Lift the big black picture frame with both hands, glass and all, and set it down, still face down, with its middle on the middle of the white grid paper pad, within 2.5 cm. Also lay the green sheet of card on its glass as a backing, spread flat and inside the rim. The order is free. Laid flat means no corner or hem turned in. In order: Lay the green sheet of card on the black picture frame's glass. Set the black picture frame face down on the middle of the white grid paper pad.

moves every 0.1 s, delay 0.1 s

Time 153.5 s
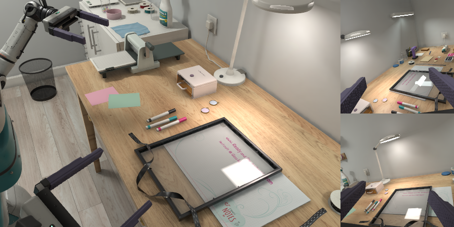C537 R477616350559509580570543443128e377652311 L436606505590512459458509410128e335646492

hold
L502504501500499501500
L504509503500498503492
L508519506500495506500
L513531510500492509500
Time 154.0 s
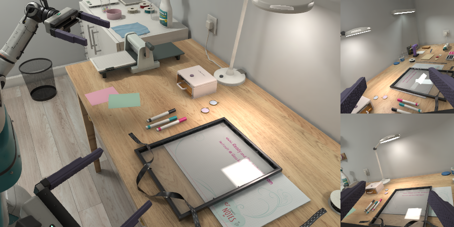C537 R477616350559509580570543443128e377652311 L437609506591515461460508409128e335646492

L515539512500490511500
L514543513501489513500
L511543513501489513500
L508543512501489513500e496501496
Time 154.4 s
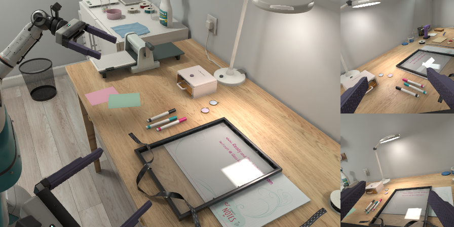C537 R477616350559509580570543443128e377652311 L444626511592531475473502404120e332646490

L505543511501488514500e497502496
L502543510500488514500
L499542509500489513500
L496540508501489513500
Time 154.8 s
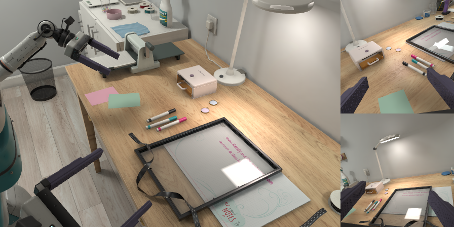C537 R477616350559509580570543443128e377652311 L445645516586550490490498401120e330647489

L495539506501489513500
L495539505500489513500
L500537504500491511500
L509534503501495507500e513508493
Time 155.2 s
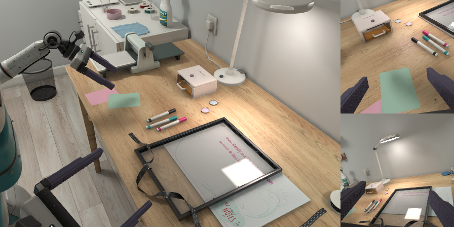C537 R477616350559509580570543443128e377652311 L444663519575566504507499400120e329647488

L514532502500497504500e516509492
L516531502500498503500e515508494
L513526502500498502500
L509517501
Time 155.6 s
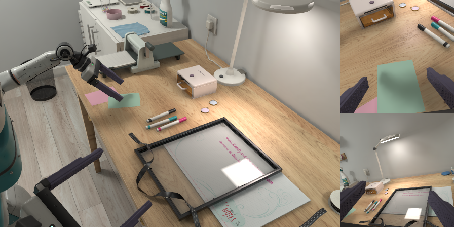C537 R477616350559509580570543443128e377652311 L449676520571570508511500401120e336651485

L505509501
hold
hold
hold
L501501500
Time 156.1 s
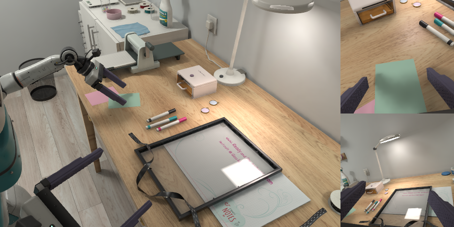C537 R477616350559509580570543443128e377652311 L452681520571570508512500401120e338652484

L501503501
L501505502
L501505501500499501500
L501505501
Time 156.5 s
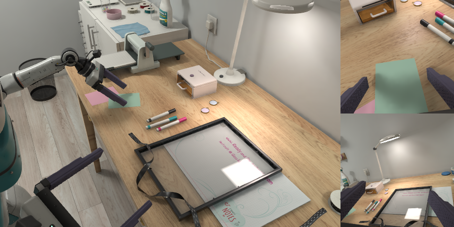C537 R477616350559509580570543443128e377652311 L452682521571570508512500401120e338652484

L501505501
L501505501
L501505501
L500505501
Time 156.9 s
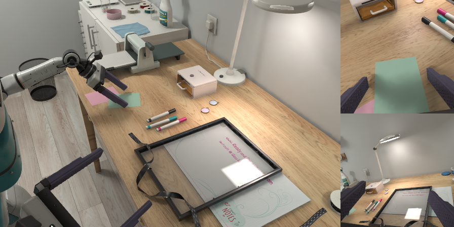C537 R477616350559509580570543443128e377652311 L453685521570571509513500401120e339652484

L500505501
L500505500
L500505500
L500505500
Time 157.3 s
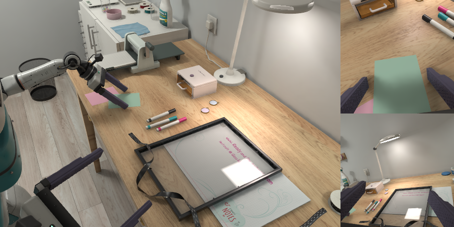C537 R477616350559509580570543443128e377652311 L453686521570571509513500401120e339652483

L500506500
L500500500500500500500
hold
hold
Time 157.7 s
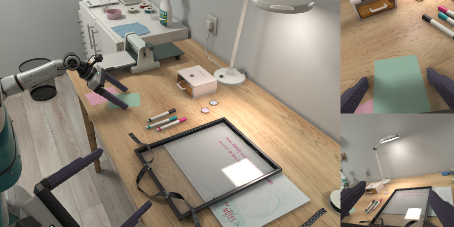C537 R477616350559509580570543443128e377652311 L453687521570571509513500401120e339652483

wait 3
L500502500500500500489
L500504500500500500478
hold
L500505500
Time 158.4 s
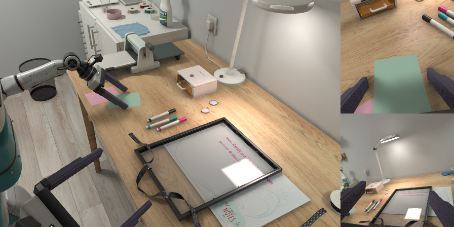C537 R477616350559509580570543443128e377652311 L453687521570570509513500401120e339652483

hold
L500505500500500501490
L500505500500500501490
L500505500500500500494
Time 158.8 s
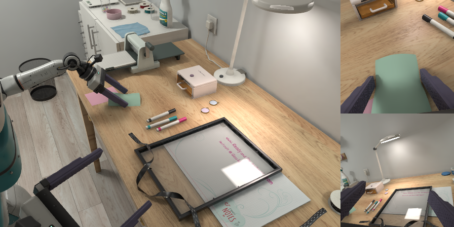C537 R477616350559509580570543443128e377652311 L453687521570570509513500401092e339652483

hold
L500505500500500501490
hold
L500505501500500501497
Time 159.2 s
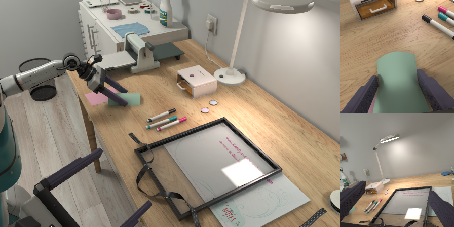C537 R477616350559509580570543443128e377652311 L453687521571570509513500401079e338652483

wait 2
L500504501
L500503501
L500499501
L500495501
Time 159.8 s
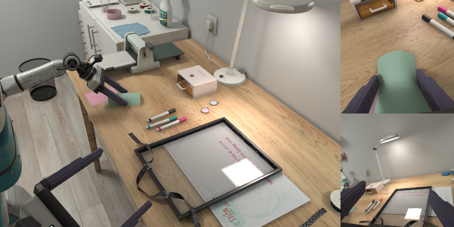C537 R477616350559509580570543443128e377652311 L453687521570571509513500401076e338652483

L500485500
L500476500
L500473500
L501475500
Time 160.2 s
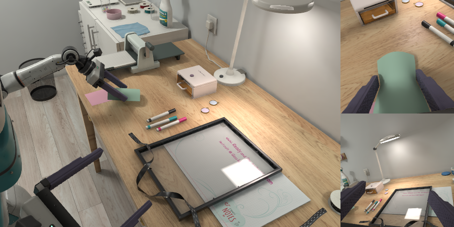C537 R477616350559509580570543443128e377652311 L453679521570571509513500401076e339651485

L501485500
hold
L500500500
hold
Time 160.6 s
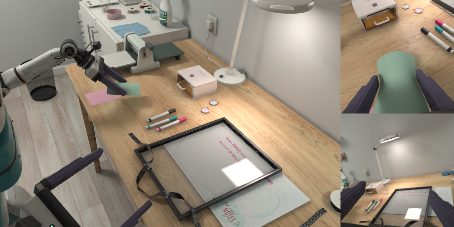C537 R477616350559509580570543443128e377652311 L453674521570571509513500401076e340650488

L500500499
L503497496
L506492492500499500500
L512485484500498500500
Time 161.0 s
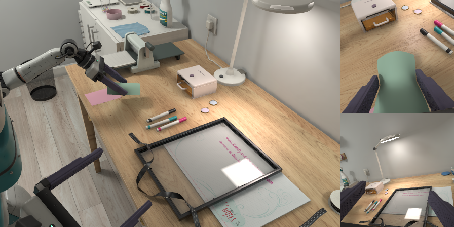C537 R477616350559509580570543443128e377652311 L454673520570571509513500401076e340650488

L519481475500498500500e522506494
L524483468500497500500
L527488464500495500500
L529493462500495500500
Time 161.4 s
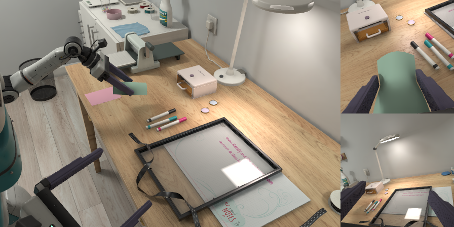C537 R477616350559509580570543443128e377652311 L462666508570571513518500402076e349652485

L529497462500495500500
L528499462500495500500e528501490
L528499462499496499500e522484522
L528500463499496499500e523466546
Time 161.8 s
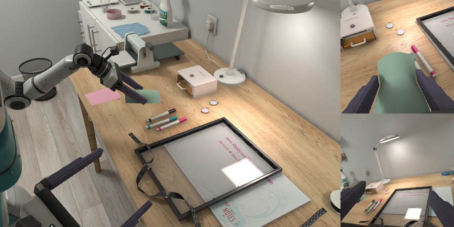C537 R477616350560509580570543443128e377652311 L476664491568571518525500403076e363654479

L526502464499496500500e533458545
L526502463499496500500e542458529
L527501463499495500500e547463512
L528500462499495500500e549469497
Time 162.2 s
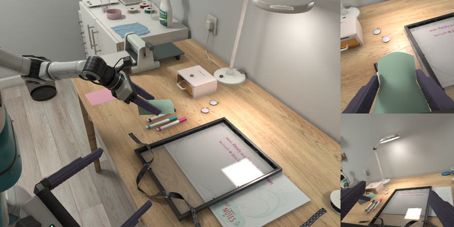C537 R477616350560509580570543443128e377652311 L488664474567570523533500406076e377638495

L529500462500496501500e548476485
L529501461500496500500e546480475
L528502461499495500500e542483469
L527505462499495500500e537484466
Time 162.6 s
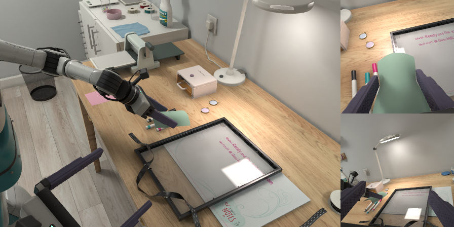C537 R477616350560509580570543443128e377652311 L499665459565570528539501408076e399627489

L526509463499497500500e533481466
L525514464499498500500e530478466
L524517466500498500500e527478463
L522519469500498500500e522482460
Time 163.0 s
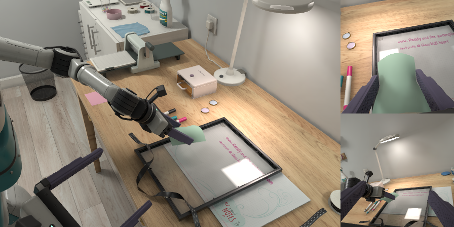C537 R477616350560509580570543443128e377652312 L513670441563571533546500411076e414618473

L519519473e516486462
L512520482499500500500e509492472
L505521492499500500500e504498483
L501518498e501500492
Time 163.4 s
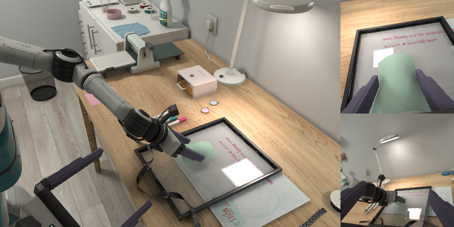C537 R477616350560509580570543443128e377652311 L520678432562570534548500412076e422612457

L500513499499500500514e500500496
L499508500
hold
L500501500
